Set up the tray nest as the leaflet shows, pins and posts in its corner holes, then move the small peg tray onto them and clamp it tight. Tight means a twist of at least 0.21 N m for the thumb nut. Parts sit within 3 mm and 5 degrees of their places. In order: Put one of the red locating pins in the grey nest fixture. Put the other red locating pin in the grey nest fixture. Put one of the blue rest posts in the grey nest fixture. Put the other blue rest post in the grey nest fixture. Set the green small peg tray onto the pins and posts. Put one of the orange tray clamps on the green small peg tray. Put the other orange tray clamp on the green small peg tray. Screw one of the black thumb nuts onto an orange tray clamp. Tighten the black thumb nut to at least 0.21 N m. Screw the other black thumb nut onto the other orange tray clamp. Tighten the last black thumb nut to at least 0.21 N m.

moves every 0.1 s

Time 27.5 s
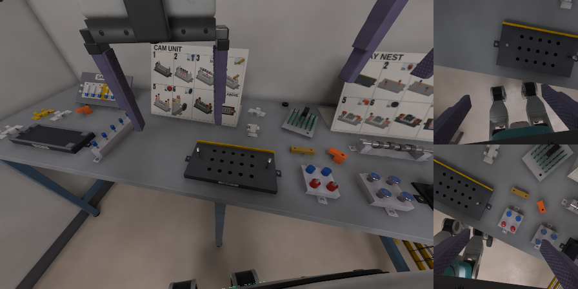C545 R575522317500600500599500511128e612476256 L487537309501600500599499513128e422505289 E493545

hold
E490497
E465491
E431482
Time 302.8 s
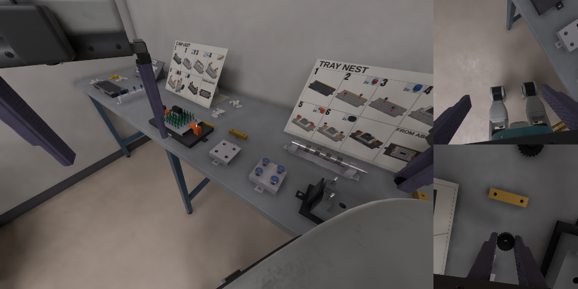C543 R628584306499600501448500415031e633520233 L464538299501600500590499545128e409505259 E474543

R496480503499486500500e503501507
R496481503500484500500
R496481503500484500500
R495482503500484500500
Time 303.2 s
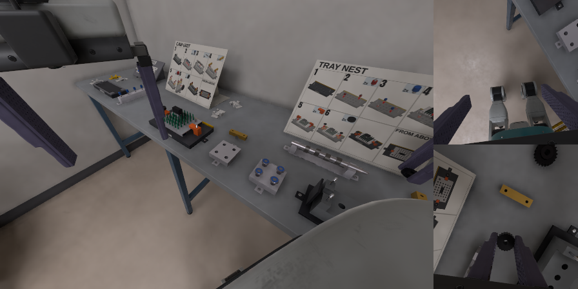C543 R627576308499600500469500405031e634521236 L464538299501600500590499545128e409506259 E474543

R496483504500485500500
R498489502500491500500
hold
hold
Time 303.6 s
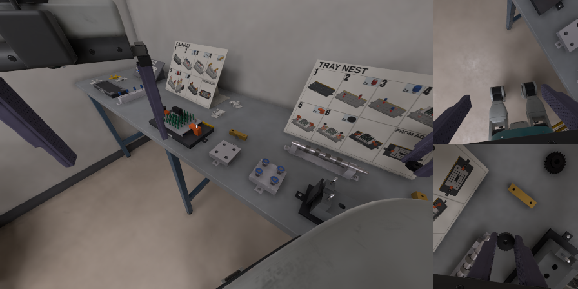C543 R626571308499600500483500402031e635520238 L464538299501600500590499545128e409506259 E474543

hold
B501500504
B501500515
B500500530
R498500501 L499500500 B499500545
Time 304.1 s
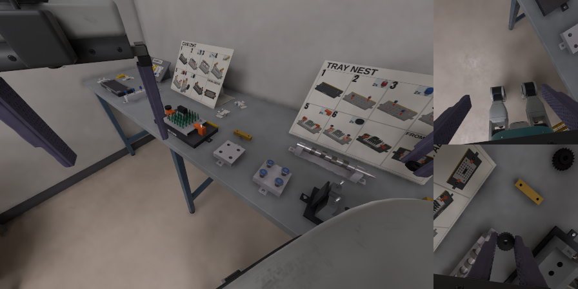C543 R626571308499600500482500402031e635520237 L464538299501600500590499545128e409506259 E474543

L499500499 B500500557
R499500501500499500500 B500500566
B500500570
B500500569
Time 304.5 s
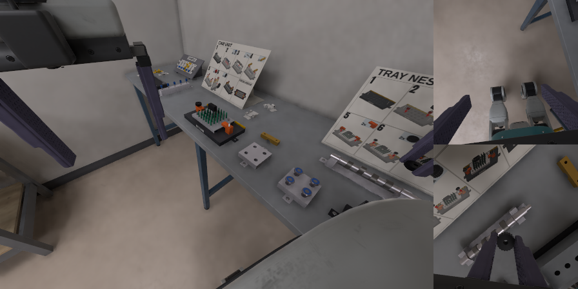C543 R626571309499600500483499401031e635520238 L464538299501600500590499545128e408506259 E474543

B500500565
L500500500 B500500557
B500500545
B500500531
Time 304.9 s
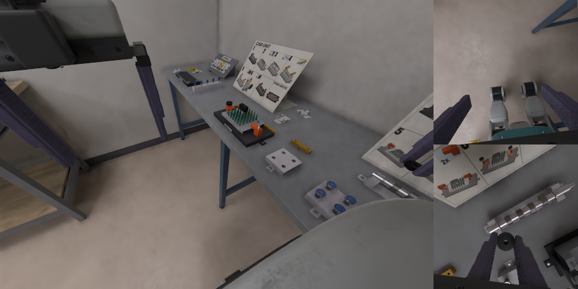C543 R626571309499600500483499401031e635520238 L464538299501600500590499545128e408506259 E474543

B500500515
R501500499 L501500501
hold
hold
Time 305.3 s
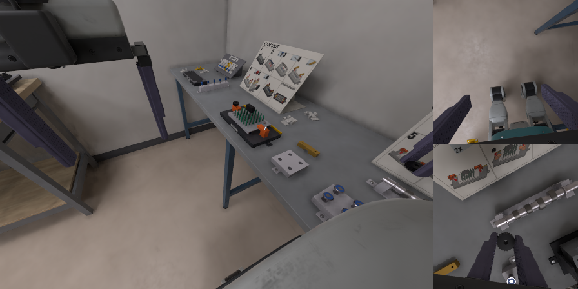C543 R626571309499600500483500401031e635520238 L464538299501600500590499544128e408506259 E474543

hold
R491499507500493500500
R482499515500485500500e502494517
R479499518500482500500e501489520
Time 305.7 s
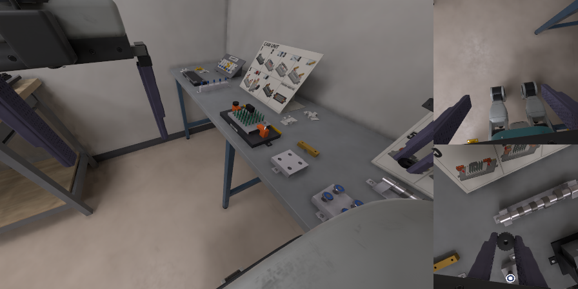C543 R623571312499600500494500400031e635519241 L464538299501600500590499545128e408506259 E474543

R479499518500483500500
R479499518500483500500e501493522
R478500518500483500500e500491521
R478500518500483500500
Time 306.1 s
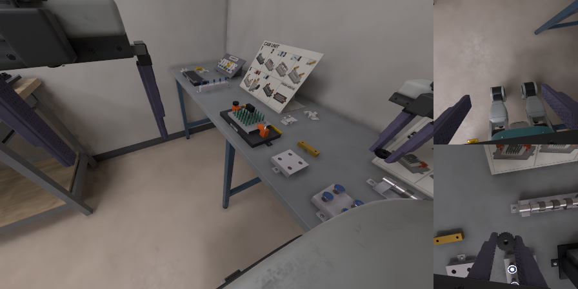C543 R614570319500600499520499402031e636515251 L464538299501600500590499545128e409506259 E474543

R479499518501483501500
R480499518501483501500
R480500517500483500500
R479500517500483500500e499513532
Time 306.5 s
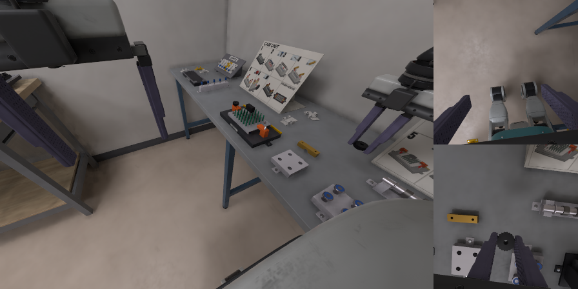C543 R605570327500600499545499410031e636518263 L464538299501600500590499545128e409506259 E474543

R478499518500483500500
R479499518500483500500
R479500518500483500500
R479500518501483500500
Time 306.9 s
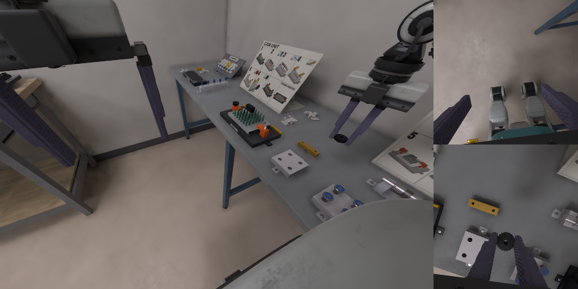C543 R596570336500600499566499425031e634524277 L464538299501600500590499545128e409506259 E474543

R479500518500483500500
R479500517500483500500
R479501517500484500500
R481502517501485500500
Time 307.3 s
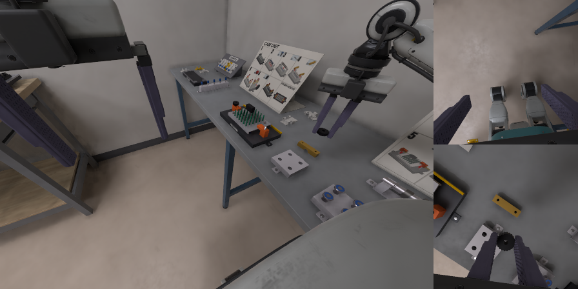C543 R587570343500600499583499444031e629532292 L464538299501600500590499545128e409506259 E474543

R482502516501485500500e487508523 Le500501500
R481501516500485500500e487502521
R479499518501483500500e484499522 Le499499499
R479502518500483499500
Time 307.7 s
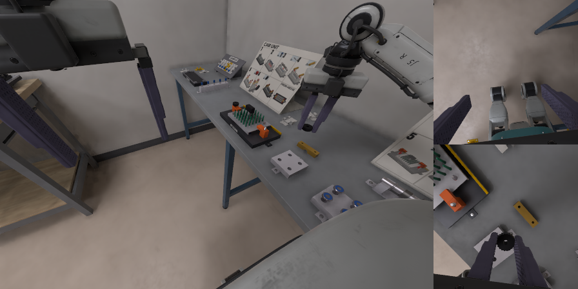C543 R579571351500600499594499465031e623535302 L464539299501600500590499545128e408506259 E474543

R480502518501483500500
R479502517500483500500e484499518 Le500500500
R480501517500484500500
R479501518501484500500
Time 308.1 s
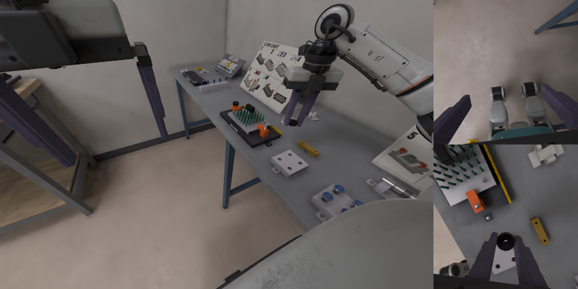C543 R570571359501600499600499490031e615535311 L464538299501600500590499545128e409506259 E474543

R479502518501483501500e483496515 Le500500500
R479502517501483500500
R479502517501484500500e483492514 Le500500500
R482505515500485500500
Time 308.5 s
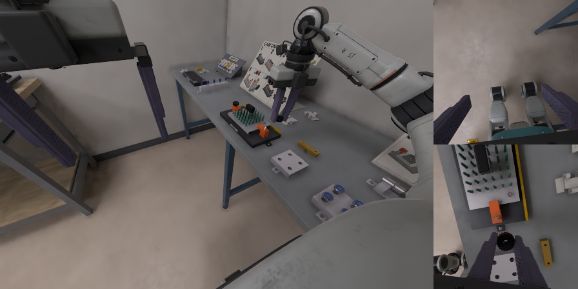C543 R560572367501600499599499516031e607533317 L464538299501600500590499545128e409506259 E474543

R486508512500487500500e489494507
R488511510501489500500
R489510510501489501500
R492508507500492501500
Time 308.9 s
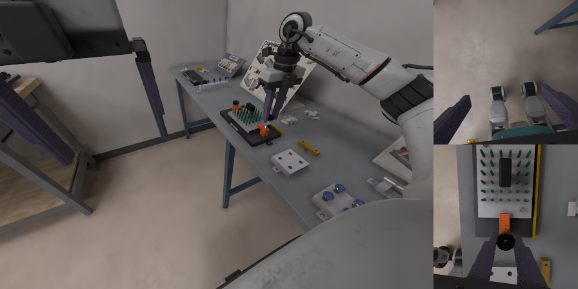C543 R555575372501600500594499534031e602530320 L464537299501600500590499545128e409505259 E474543

R497504503500497500500
hold
hold
hold
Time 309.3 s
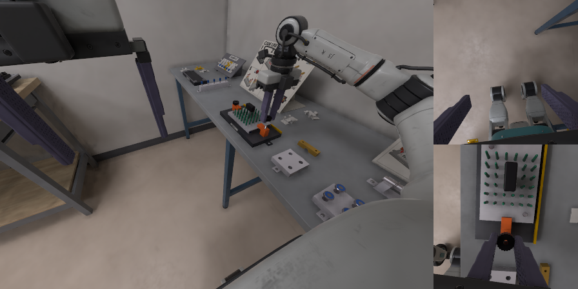C543 R554576373501600500593499536031e602531321 L464537299501600500590499545128e409505259 E474543

hold
hold
R501499499
hold
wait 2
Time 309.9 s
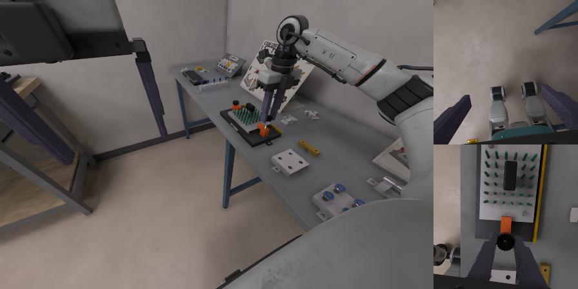C543 R554576373501600500593499536031e602531321 L464537299501600500590499545128e409505259 E474543

R500506499500494500500
R500511498500489500500
R501512499500492500500
R500509500500497500500
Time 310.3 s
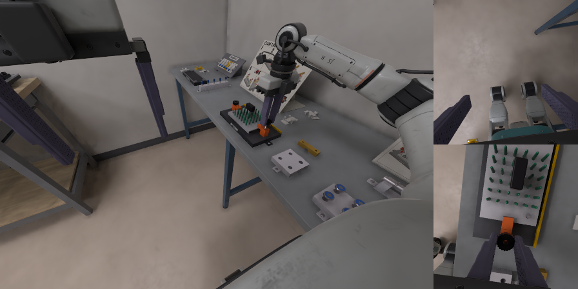C543 R554580373501600500589499546031e603532320 L464537299501600500590499545128e409505259 E474543

R500507500500499500500
R500506500500499500500
R500503500500499500500
hold
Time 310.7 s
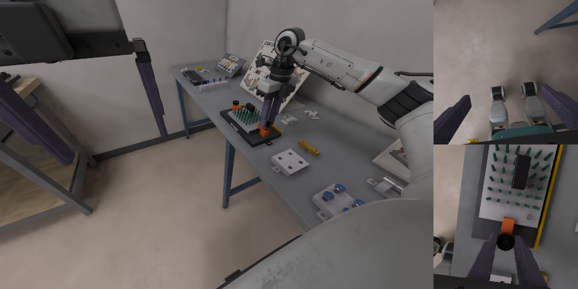C543 R554582373501600500588499547031e603533320 L464537299501600500590499545128e409505259 E474543

hold
R500501500
hold
R500502500
R500502500
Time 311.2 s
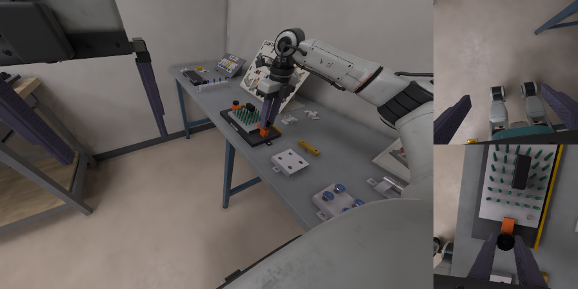C543 R554582373501600500588499547031e603533320 L464537299501600500590499545128e409505259 E474543

R500503500
R500503500
hold
R500501500
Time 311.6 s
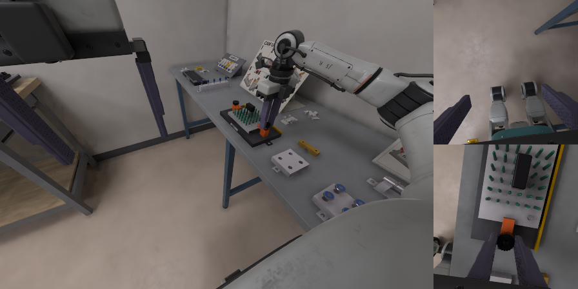C543 R554583373501600500588499547031e604533320 L464537299501600500590499545128e409505259 E474543

R500502500
hold
hold
R499502499
R499502499500504500500
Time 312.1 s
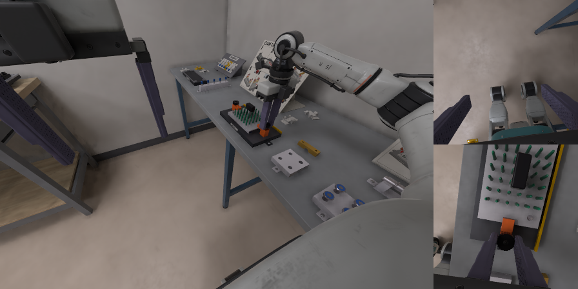C543 R554584373501600500588499547031e604533320 L464537299501600500590499545128e409505259 E474543

R499503499500522500500
R499503499500543500500
R499503499499553501500
R499503499499554501500
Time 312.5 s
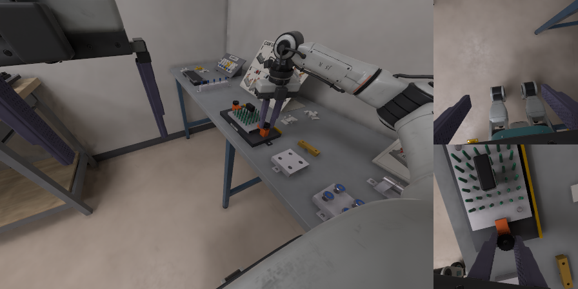C543 R555584372501600500600499496031e604534320 L464537299501600500590499545128e409505259 E474543

R499503499500554500500
R499503499500555500500
R499503499500555501500e501498499
R499503499500555501500
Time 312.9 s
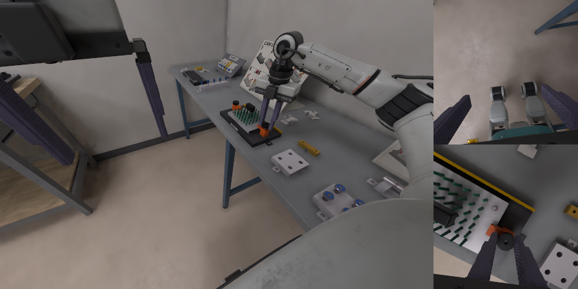C543 R554584371501600500565499424031e603534320 L464538299501600500590499544128e409505259 E474543

R499503499500555501500
R499503499500555501500
R499503499500554501500
R499503499500554500500
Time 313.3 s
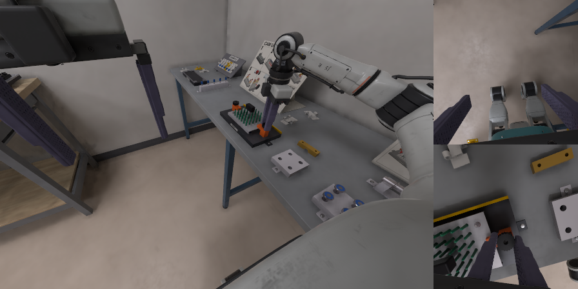C543 R553584370499600500490500401031e604534320 L464538299501600500590499545128e409505259 E474543

R499503499499555500500
R499503498499555501500
R499503498500555500500e502498499 Le500500499
R499503498499555500500
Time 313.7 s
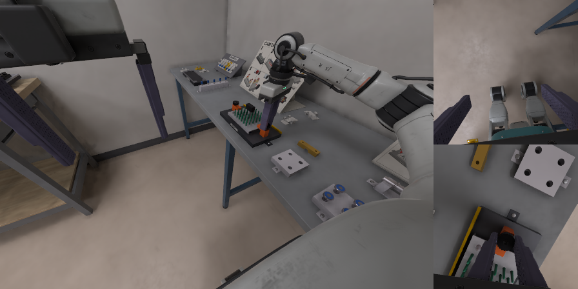C543 R551584371500600501420500440031e604534320 L464538299501600500590499545128e409505259 E474543

R499503498499555501500
R499503498499554500500
R499503498499554501500
R499503498500555501500
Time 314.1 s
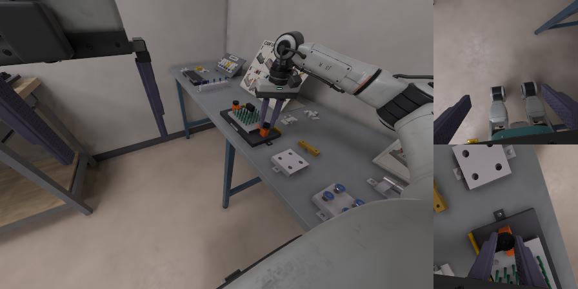C543 R551584372500600501401500516031e604534320 L464537299501600500590499545128e409505259 E474543

R499503498499555500500
R499503498499555501500
R498503498499555501500e501498498
R498503498499554500500
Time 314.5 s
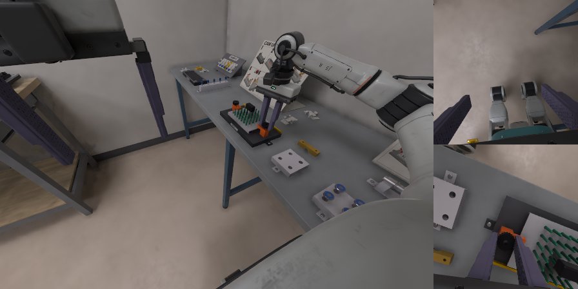C543 R552584373500600501445499584031e604534319 L464537299501600500590499544128e409505259 E474543

R498503498500554500500
R498503498500555501500
R499503498499555501500
R499503499499551501500
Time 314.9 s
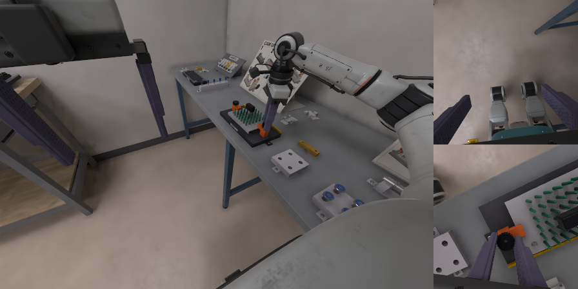C543 R553584374501600501523499597031e604534320 L464538299501600500590499545128e409505259 E474543

R499503499499532500500
hold
hold
hold
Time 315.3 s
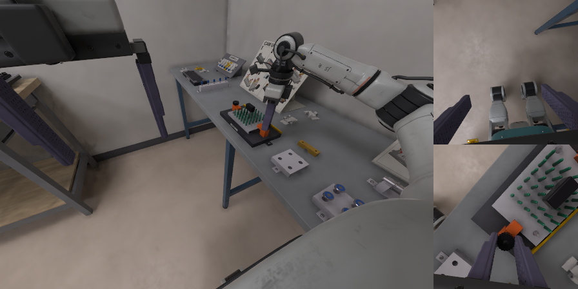C543 R553584374501600501549499587031e604534320 L464538299501600500590499545128e409505259 E474543

R499503499499501500515
R499503499499501500512
hold
hold
hold
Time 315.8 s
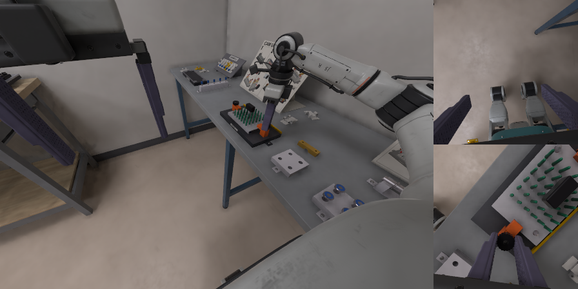C543 R553584374501600501550499587031e604534320 L464538299501600500590499545128e409505259 E474543

hold
hold
hold
R500500500500487501500
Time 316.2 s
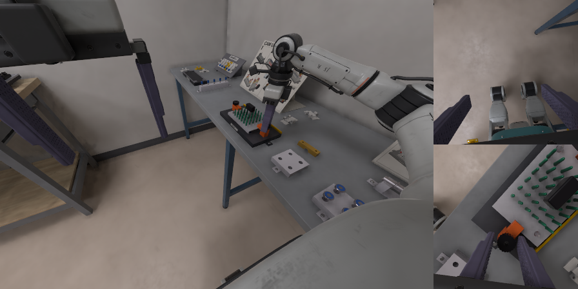C543 R553585373501600500550499587043e603535320 L464538299501600500590499545128e409505259 E474543

R499500500500466501500
R500500500500451500500
R500500500500446500500
R500500500500446500500e501497499 Le500501500
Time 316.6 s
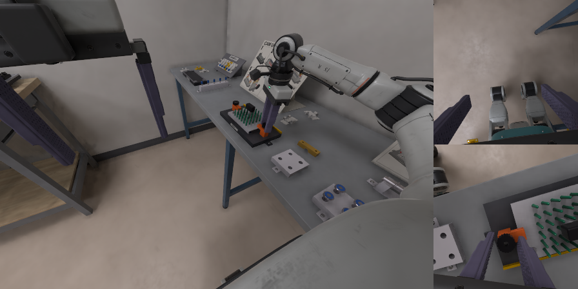C543 R552585373500600500488500599043e604535320 L464538299501600500590499545128e409505259 E474543

R500500500501446500500
R500499500501446500500
R500500500500446500500
R500500500500446500500
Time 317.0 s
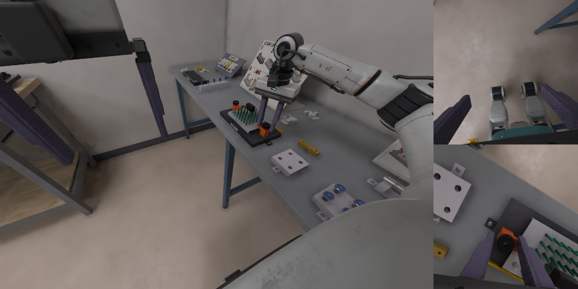C543 R551585372500600501419499559043e604534320 L464537299501600500590499545128e409505259 E474543

R500500500500446500500
R500500500500446500500
R500500500500446500500
R500500500500446500500
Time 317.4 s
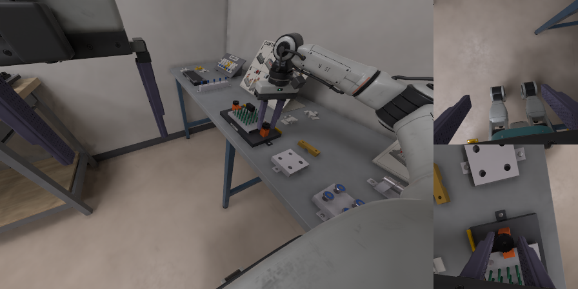C543 R551585371499600500402500482043e604534320 L464537299501600500590499545128e409505259 E474543

R500500500500445500500e500497499
R500500500500446500500
R500499500500446500500
R500500500500446500500
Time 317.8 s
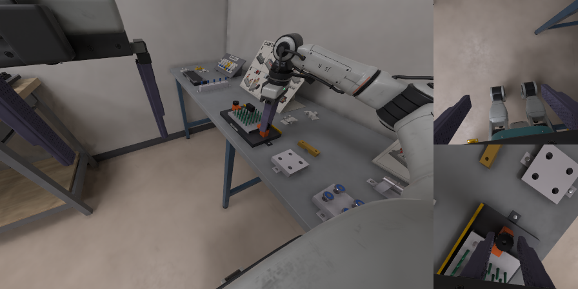C543 R552585370500600500446500416043e604534320 L464538299501600500590499545128e409505259 E474543

R500500500500446500500
R500500500500446500500
R500500500500446500500
R500500500500446500500
